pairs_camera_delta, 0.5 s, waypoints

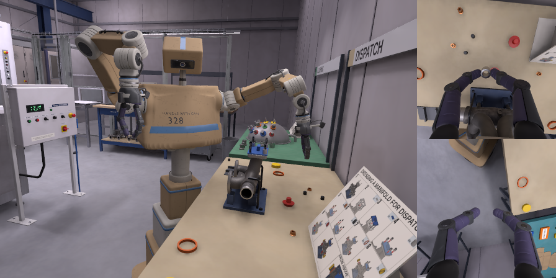R -259 -21 834, -4 98 22, 84 15 -52, 24, tips 0 -20 145, 0 20 146. L 434 69 1108, 17 97 18, -15 20 -97, 14, tips 0 15 146, 0 -16 147. Base. Camera 523, 4 -98 -22

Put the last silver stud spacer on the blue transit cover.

R: position x=-1 y=+0 z=+0 rotation rx=+0.0 ry=+0.0 rz=-0.1 grip=+1 thumb thumb_x=+0 thumb_y=+0 thumb_z=+0 index index_x=+0 index_y=+0 index_z=+0 | L: position x=-160 y=-110 z=-59 rotation rx=+0.5 ry=+4.6 rz=+1.2 grip=-14 thumb thumb_x=+0 thumb_y=-5 thumb_z=-2 index index_x=+0 index_y=+10 index_z=-4 | base forward=+0 left=+0 turn_left=+0.0
